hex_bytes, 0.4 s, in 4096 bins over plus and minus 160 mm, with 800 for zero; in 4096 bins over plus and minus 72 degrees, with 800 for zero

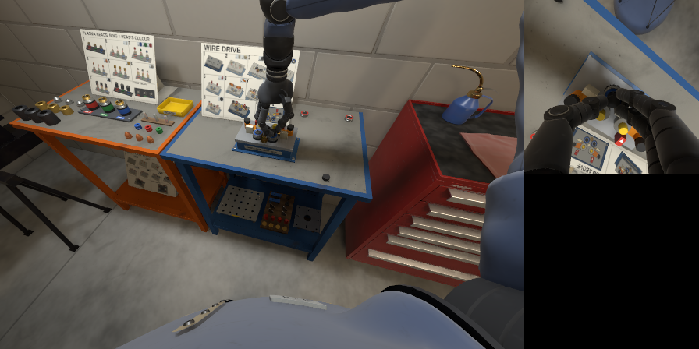R 41 422 560, 0 100 0, -95 0 -31, 12, tips 0 -18 176, 15 16 179, -15 17 178. Base. Camera 535, 0 77 63, 100 0 0

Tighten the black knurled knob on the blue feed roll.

8198097F6804800C6AFFF800800800800800800800800800800800800
